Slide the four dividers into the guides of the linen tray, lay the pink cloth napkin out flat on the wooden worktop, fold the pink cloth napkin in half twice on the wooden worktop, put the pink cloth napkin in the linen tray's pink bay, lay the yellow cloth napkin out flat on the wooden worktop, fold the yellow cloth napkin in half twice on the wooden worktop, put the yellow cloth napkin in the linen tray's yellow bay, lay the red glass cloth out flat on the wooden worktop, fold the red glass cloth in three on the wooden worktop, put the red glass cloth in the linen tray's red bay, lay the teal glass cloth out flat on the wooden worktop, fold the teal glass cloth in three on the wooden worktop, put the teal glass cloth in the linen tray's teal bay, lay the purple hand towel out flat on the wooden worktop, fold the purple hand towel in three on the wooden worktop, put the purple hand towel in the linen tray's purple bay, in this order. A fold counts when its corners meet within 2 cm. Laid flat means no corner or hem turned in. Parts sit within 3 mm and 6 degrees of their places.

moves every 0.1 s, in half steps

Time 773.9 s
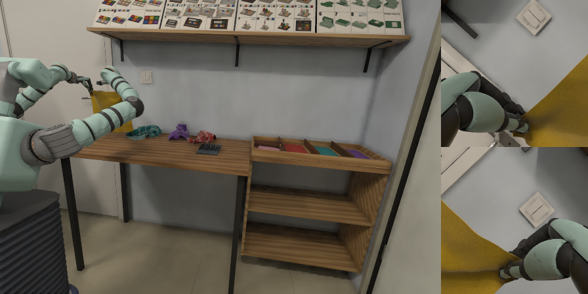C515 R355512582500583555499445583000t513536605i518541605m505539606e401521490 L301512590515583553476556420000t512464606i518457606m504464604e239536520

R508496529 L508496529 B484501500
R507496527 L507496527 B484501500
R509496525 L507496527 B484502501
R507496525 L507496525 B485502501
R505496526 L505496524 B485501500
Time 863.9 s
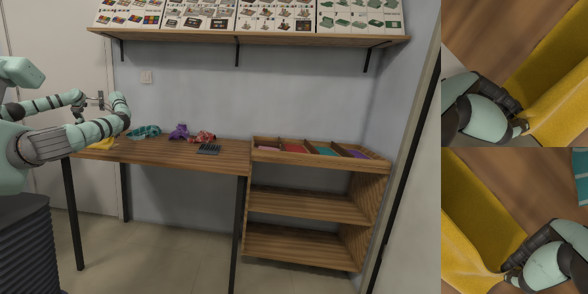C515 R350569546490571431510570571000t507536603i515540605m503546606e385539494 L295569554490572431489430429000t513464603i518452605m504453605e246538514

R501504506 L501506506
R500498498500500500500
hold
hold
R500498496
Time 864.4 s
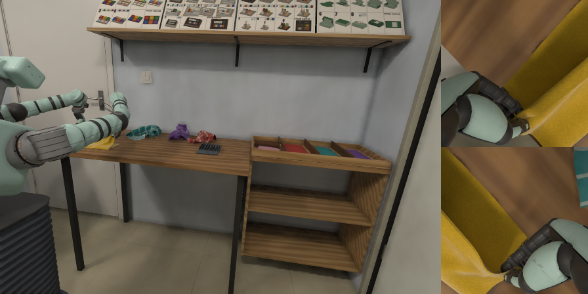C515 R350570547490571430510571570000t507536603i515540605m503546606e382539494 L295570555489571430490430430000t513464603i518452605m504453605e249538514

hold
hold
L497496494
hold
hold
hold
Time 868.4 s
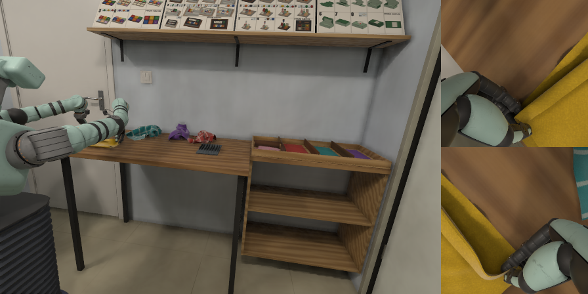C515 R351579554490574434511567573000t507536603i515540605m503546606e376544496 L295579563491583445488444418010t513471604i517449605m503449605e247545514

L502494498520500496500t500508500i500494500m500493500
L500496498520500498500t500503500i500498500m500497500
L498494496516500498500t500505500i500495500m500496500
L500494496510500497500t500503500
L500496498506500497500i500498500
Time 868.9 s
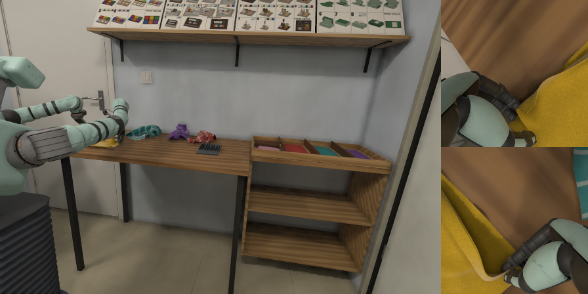C515 R351579554490574434511567573000t507536603i515540605m503546606e376544496 L296578564493591459487458410025t512479604i517442605m503442605e239547514

Lm500499500
hold
hold
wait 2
L502496498
L502496500
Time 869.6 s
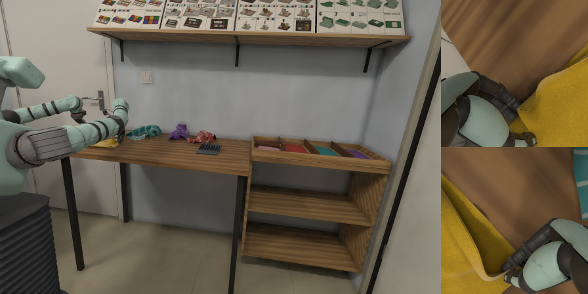C515 R351579554490574434511567573000t507536603i515540605m503546606e376544496 L296578564494591460487459410026t512480604i517441605m503441605e239547514

hold
hold
hold
L502496498504500500500
L506496497508500499500
L508498497514498498500
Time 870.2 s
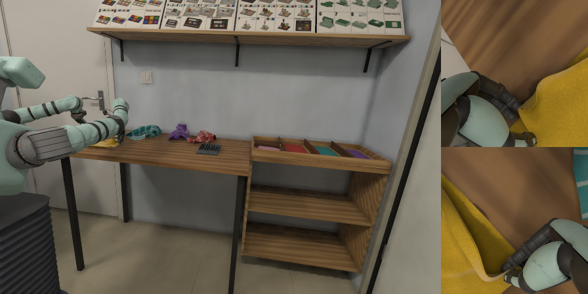C515 R351579554490574434511567573000t507536603i515540605m503546606e376544496 L297578565494592462486462409026t512480604i517441605m503441605e239547514

L506498497518498498500
L506498497518500498500
L507498495518500496500t500499500
L505498495518500496500
L503498496518500498500
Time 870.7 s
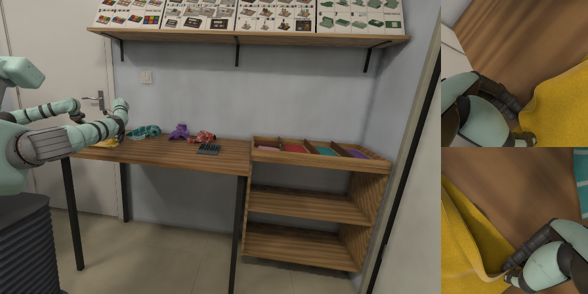C515 R351579554490574434511567573000t507536603i515540605m503546606e376544496 L298579565497598479486478403025t512480604i517441605m503441605e234550513

L503496494514500498500
L505498493510500499500
L503498496
hold
hold
hold
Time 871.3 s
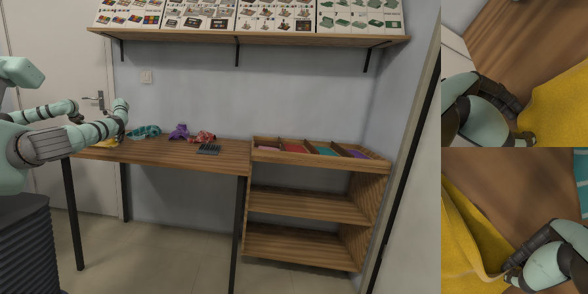C515 R351579554490574434511567573000t507536603i515540605m503546606e376544496 L299579564498599486486486402025t512479604i517441605m503441605e233551513

hold
L502496498502500500500t500499500i500501500
Lt501494499i500504499m500502500
L504498500504502500500t500498500i500502500m500501500
Lt501492498i500505499m500503499
L504496500504500500500t500502500i500499500m500501500
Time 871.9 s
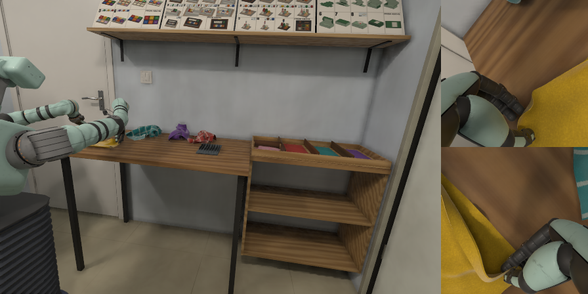C515 R351579554490574434511567573000t507536603i515540605m503546606e376544496 L300579565498599489485488402019t513475604i517445605m503443605e233552513

L504496500506500499500t500497500i500502500m500502500
L502498500506500499500t499502501i500500501
L502498502506500499500t500498501i500503501m500504501
L502498502t500498500i500504500m500504500
L502498502502500500500t500496500i500506500m500505500
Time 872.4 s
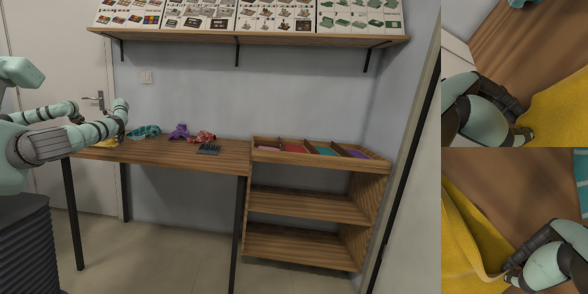C515 R351579554490574434511567573000t507536603i515540605m503546606e376544496 L301579566498600493485493401015t513474604i517447606m503446605e233552513

L502496502t500496500i500506500m500505500
L500496500i500505500m500505500
Lt500497500i500506500m500505500
L500496498t500496500i500506500m500505500
Li500507499m500505500
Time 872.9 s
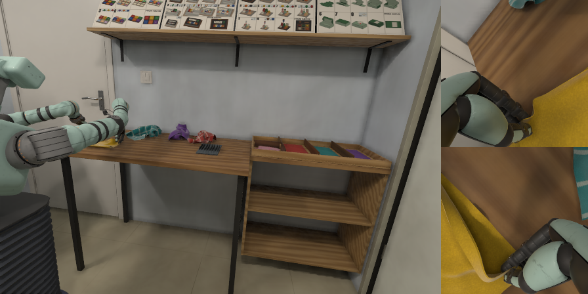C515 R351579554490574434511567573000t507536603i515540605m503546606e376544496 L301579567498600493485493401001t513469604i518455606m503454605e233552513

Lt500496500i500507498m500505500
Lt500495500m500506500
Lt500494500
Lt500491497i499506498m500504498
Lt501482493i498512495m501507496
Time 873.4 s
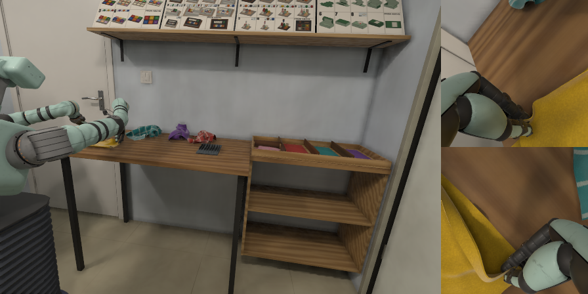C515 R351579554490574434511567573000t507536603i515540605m503546606e376544496 L301579567498600493485493401000t513468606i518458605m503459607e233552513

Lt502475489i497517492m501509495
hold
hold
Li497514493
R499496494
R499492492 L499494494498500500500
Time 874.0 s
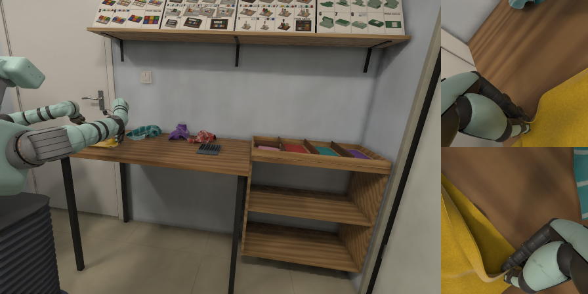C515 R351579554490574433511567573000t507536603i515540605m503546606e376544496 L301579567498600493485493401000t513465605i518461605m502462605e233552513

R499490490 L497490492494500501500
R497486488 L497486490490500501500
R496484486 L495482489488500501500
R498484484 L494482487488500501500
R498484484 L494482487486500502500
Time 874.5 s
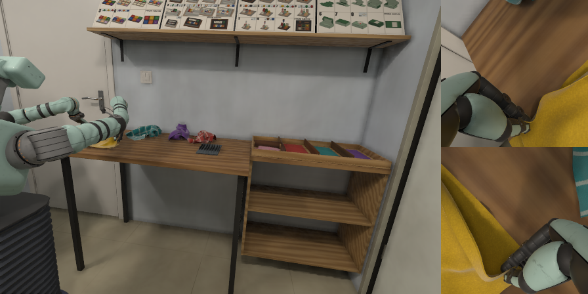C515 R350576552491574434511567573000t507536603i515540605m503546606e379543496 L300576564497599483485483403000t513465605i518460605m502462605e234549513

R496486486 L492482487486498502500
R496486486 L490484487486498504500
R496486484 L490484487484500504500
R496488484 L490486487484500502500
R496490486 L490486487484500502500
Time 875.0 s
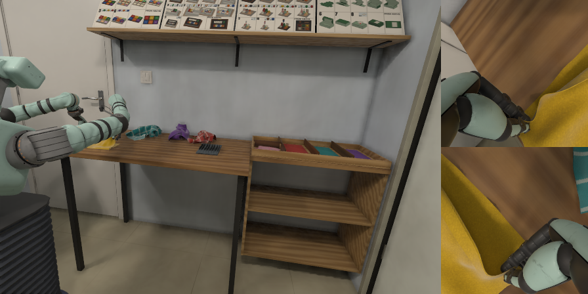C515 R349573549490574434511567573000t507536603i515540605m503546606e382542495 L297573561495595469486469406000t513464605i518460605m502462605e235545513

R496490486 L488486487484500502500
R496488486 L488488487486500504500
R494488487 L488488487486500504500
R496490486 L488486487484500502500
R496490486 L488488487484500502500
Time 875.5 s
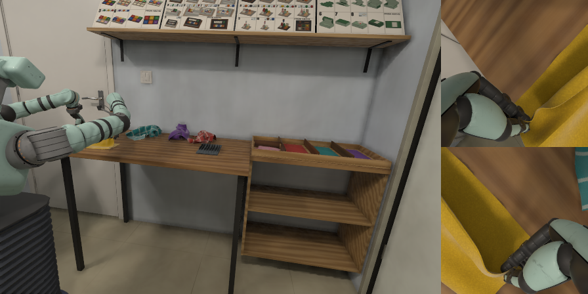C515 R348571546490574434511567573000t507536603i515540605m503546606e384540494 L294570557493589456487455412000t513464604i518460605m502462605e235541513

R497490490 L491488489488500501500
R497492492 L493488489492500501500
R497494492 L495492493
L498494496498500502500
hold
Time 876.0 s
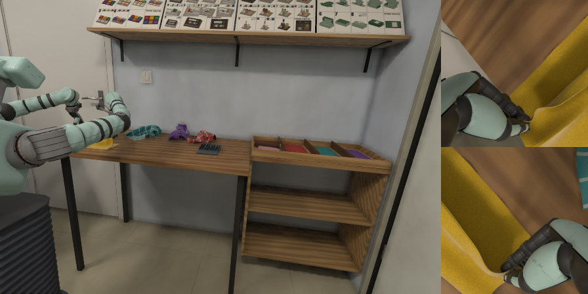C515 R347570545490574434511567573000t507536603i515540605m503546606e385539494 L293569556492587451488450414000t513464604i518460605m502462605e236539513

L500498498500500500500
hold
L500496496
hold
R502496498
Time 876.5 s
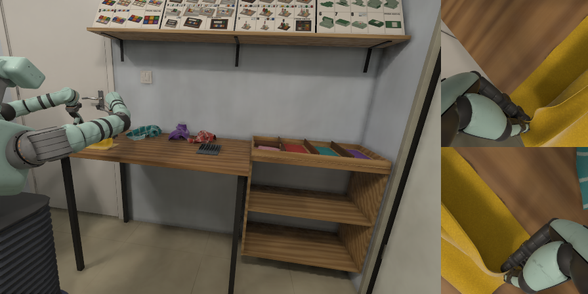C515 R347570545490574434511567573000t507536603i515540605m503546606e385539494 L293569556492587451488450414000t513464604i518460605m502462605e236539513

R502496500
hold
hold
hold
R500498498 L500498500498500500500
R500500500 L498500502496500500500
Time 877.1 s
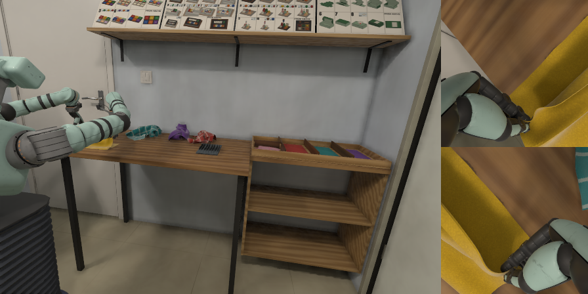C515 R347570546490574434511567573000t507536603i515540605m503546606e385539494 L293569556492586450488450414000t513464604i518460605m502462605e236539513

R502504502 L499504506494500501500
R502506504 L499506508492500501500
R500506504 L499506510492500501500
R500504502 L497504510492500501500
R500504502 L497504510492500501500
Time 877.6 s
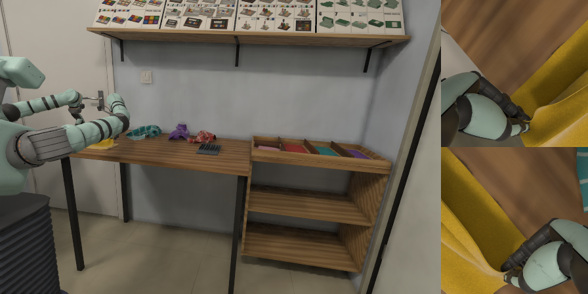C515 R348572547490574433511567573000t507536603i515540605m503546606e383541494 L293571559492582444488443419000t513464604i518460605m502462605e241539514

R500506504 L495506511492500503500
R502506504 L497508508492500503500
R502504504 L497506508492500501500
R500502502 L497504506494502501500
R500502500 L496502502496500500500
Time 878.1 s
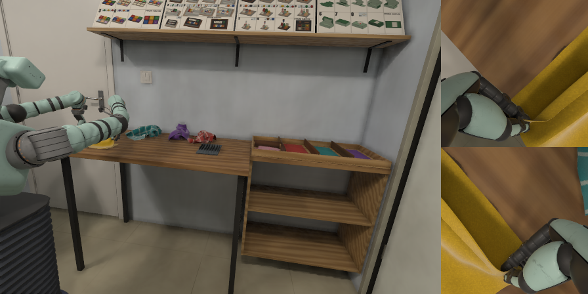C515 R348575549490574433511567573000t507536603i515540605m503546606e381542495 L292573562491577437488437423000t513464604i518460605m502461605e248540514

L498498498498500500500
hold
hold
hold
R502498498502500500500 L498500498502500502500
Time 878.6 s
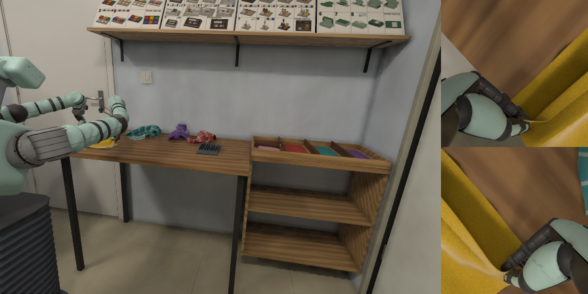C515 R348575550490574433511567573000t507536603i515540605m503546606e381542495 L292573563491577437488436424000t513464604i518460605m502461605e249540514

R500500498504500500500e492516503 L498502500504500502500
R498504500506500499500 L500506502504500500500
R498506502506498499500 L500508504506500499500
R496506502506498499500 L500508504508500499500
R496506500506500499500 L498508504508500499500
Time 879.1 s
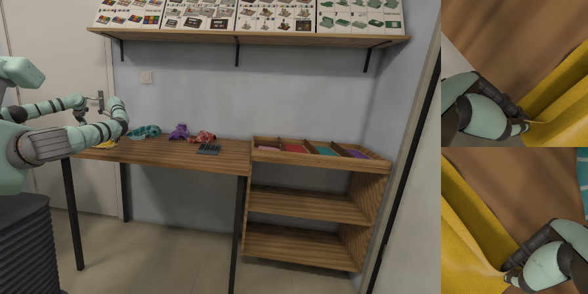C515 R347578551491577437511563577000t507536603i515540605m503546606e381545495 L292576565491580441489440421000t513464604i518460605m502462605e249541514

R496504498506500499500 L498508504
R498502498 L500506502504500500500
R500500498502500500500 L500502498
R500496496
hold
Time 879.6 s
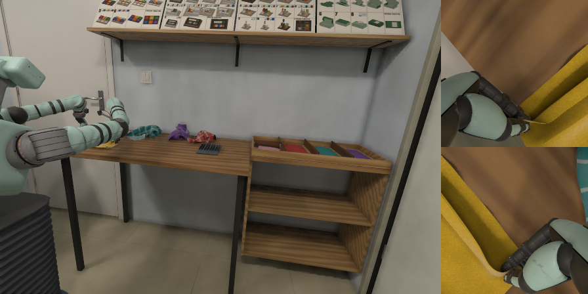C515 R347579552491579439511561578000t507536603i515540605m503546606e382547495 L292578566491582443488442419000t513464604i518460605m502462605e248543514

hold
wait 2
R500498496504500500500t508516494i501490495m501493496
R500498496508500499500t507508498i502496498m501496498
R500496496514500498500t506494501i502510501m501505499
R502496498518502498500t505495502i501507501m501501500
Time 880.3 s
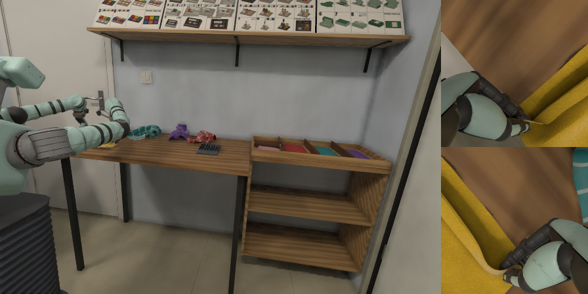C515 R347579552492583444512556582000t508535603i517542605m503547605e384548494 L292578566491582443488442419000t513464604i518460605m502462605e248543514

R502496498518502498500t506489502i500513501m500507500
R502494498518500498500t502495501i500506500m500502500
R500496500520500498500t501493500i500508500m500507500
R500494502520500498500t500499500i500501500m500501500
R500494504516500498500t500494500i500505500m500506500
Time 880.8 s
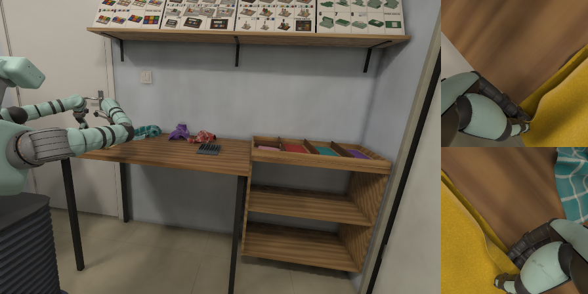C515 R347579553494592460513540591016t513525605i518554605m503554605e390551492 L292578566491582443488442419000t513464604i518460605m502462605e248543514

R501494506514500498500t500498500i500501500m500501500
R503494508514500498500t500494500i500505500m500506500
R505494509512500499500t500499500i500501500m500501500
R503494512512500497500t500496500i500504500m500504500
R503492510512500499500t500499500i500501500m500501500
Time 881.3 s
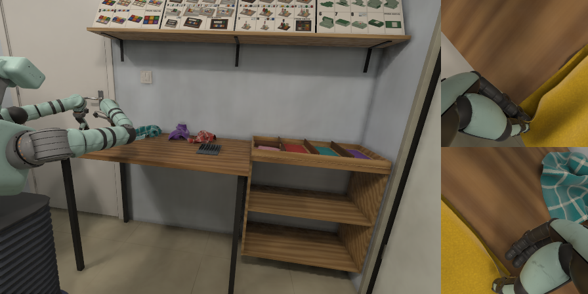C515 R348578557496596472514528595025t513521605i518558605m503558605e392552491 L292578566491582443488442419000t513464604i518460605m502462605e248543514

R503490508510500499500t500497500i500503500m500503500
R501486508508500499500i500501500m500501500
R501484510506500499500t500498500i500502500m500502500
R503484508506500499500
R503484508506500499500t500498500
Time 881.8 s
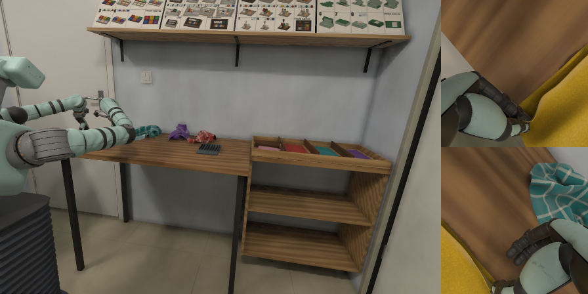C515 R349575560497598479514521597031t513518605i518561605m503561605e392552491 L292578566491582443488442419000t513464604i518460605m502462605e248543514

R501486506506500499500i500501500m500501500
R501488506
R502488504504500500500
hold
R500496498
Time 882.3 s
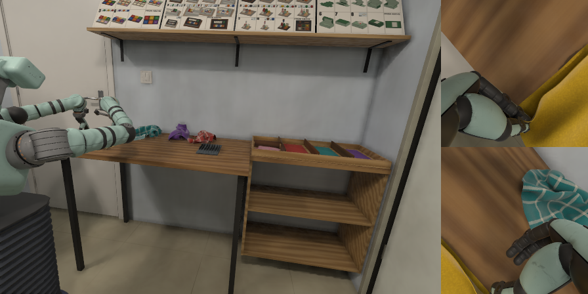C515 R350573562497598483514518597033t513516605i518562605m503562605e391551492 L292578566491582443488442419000t513464604i518460605m502462605e248543514

hold
hold
L500498498
L500500502504500500500t502480491
L500500502508500499500t502486494i499509496m502503498
L498498500512500499500t501494498i500503499m501499499
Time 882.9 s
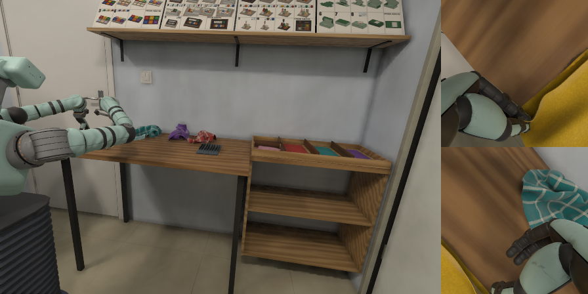C515 R350573562497598483514518597033t513516605i518562605m503562605e391551492 L293579567491584446488445417000t513464605i519461605m503461606e248543514

L498498500516500496500t500505500i500492501m501491500
L498496500518500496500t499500500i499494501m500496500
L500494498518500498500t500505500i499489501m501492500
L500494498518500498500t501501500i499494499m500498500
L500492500518500496500t501507500i499489499m500494500
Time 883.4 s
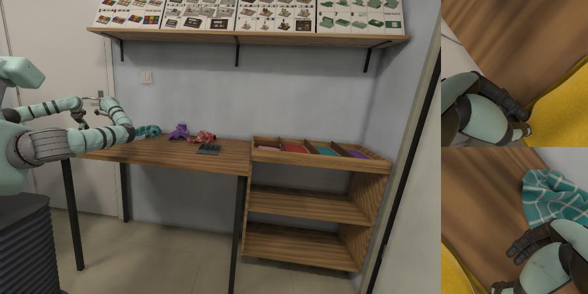C515 R349573562497598483514518597033t513516605i518562605m503562605e391551492 L293578569494592461487461409004t512469605i517452605m503452605e239545514

L500490500518500496500t500502500i500499499m500499500
L498490502516500498500t500506500i500496500m500494500
L501488506512500499500t500502500i501500500m500497500
L501486506512500499500t500507500i500493500m500492500
L501486506512500499500t500502500i500498500m500498500
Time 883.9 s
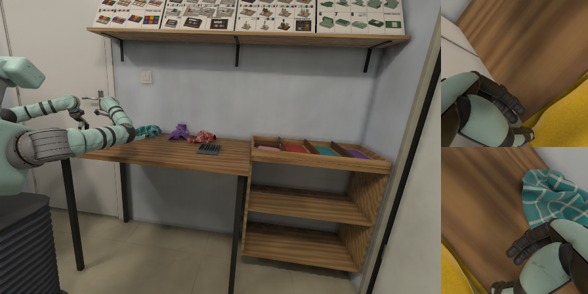C515 R349573562497598483514518597033t513516605i518562605m503562605e391551492 L293576571495596474486474405018t512476605i518445605m503445605e235546513

L498484504510500497500t500506500i500494500m500494500
L498482502508500497500t500502500i500499500m500499500
L498482500508500499500t500507500i500494500m500494500
L498480500508500499500t500502500i500499500m500499500
L498480502508500499500t500505500i500495500m500495500
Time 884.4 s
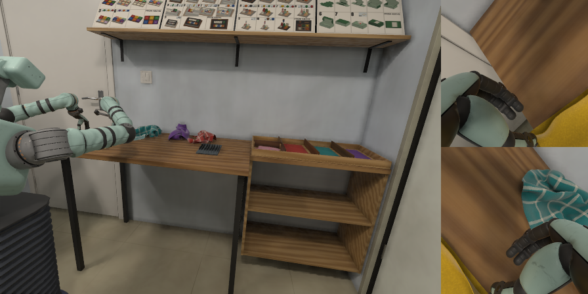C515 R349573562497598483514518597033t513516605i518562605m503562605e391551492 L292572573497598482486481403028t512481605i518440605m503440605e233545513

L498482500508500499500t500501500i500499500m500499500
L500486500506500499500t500503500i500497500m500497500
L500488500506500499500
L500490498
hold
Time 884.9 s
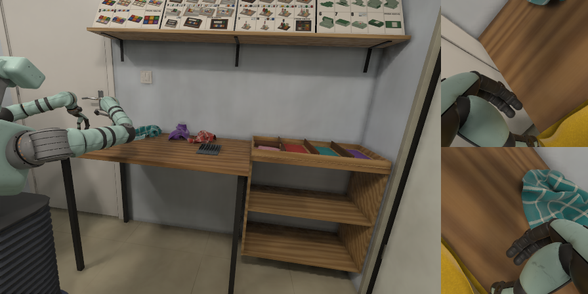C515 R349573562497598483514518597033t513516605i518562605m503562605e391551492 L292570573498599486485486402034t512484605i518437605m503437606e232544513

hold
hold
R499496492504500500500
R497498488508500497500
R496502484512500497500
R496502480516500498500
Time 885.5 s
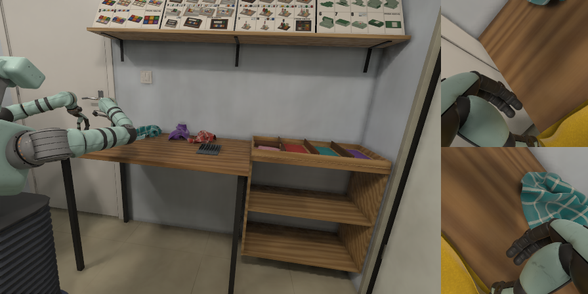C515 R349574561499599488514512598033t513516605i518562605m503562605e394553490 L292570573498599486485486402035t512484605i518437605m503437606e232544513

R495502478518500498500
R496502480516500498500
R496504482516500496500
R496506484516500496500
R497512488514500498500
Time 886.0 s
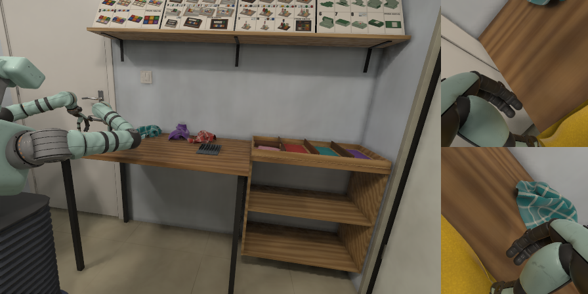C515 R348576557502600505515495599033t513516605i518562605m503562605e399557487 L292570573498599486485486402035t512484605i518437605m503437606e232544513

R499514494512500499500
R502512498510500499500
R504508500508500499500
R507504505506500499500
R507500511
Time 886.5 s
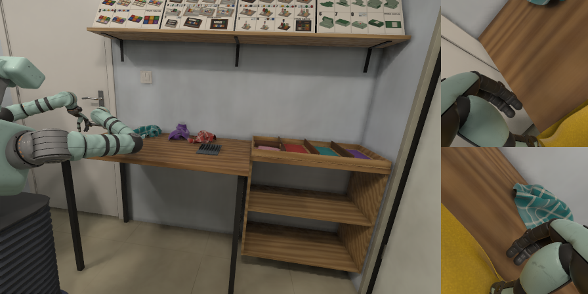C515 R349579557503599514514486598033t513516605i518562605m503562605e402561485 L292570573498599486486486402035t512484605i518437605m503437606e232544513

R508498513
R507498511
R507498509
R505500505
hold
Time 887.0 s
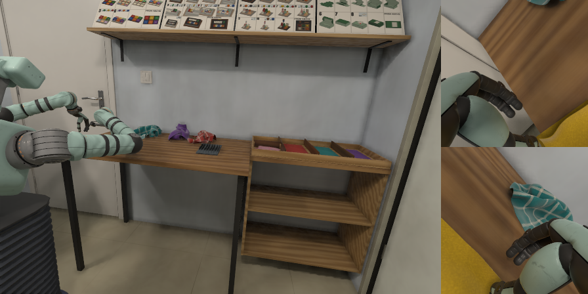C515 R351580561503599514514486598033t513516605i518562605m503562605e401561485 L292570573498599486486486402035t512484605i518437605m503437606e232544513

R502498498
hold
hold
R500486496 L498488496502506498500
R501476494 L494480497503514496500
R501468492 L489474495503524494500
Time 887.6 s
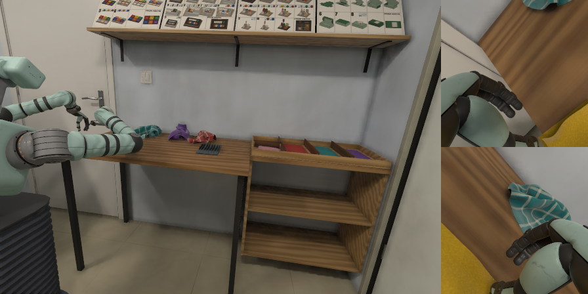C515 R351578561503599514514486598033t513516605i518562605m503562605e401560485 L292568573499599488480488403035t512484605i518437605m503437606e231544513

R501464492500498502500 L489474495505530491500
R505464487 L490476497507532491500e486522498
R508468483 L492482497507532491500
R512472478502500500500 L491488495505532491500
R513476474 L491492495505532489500
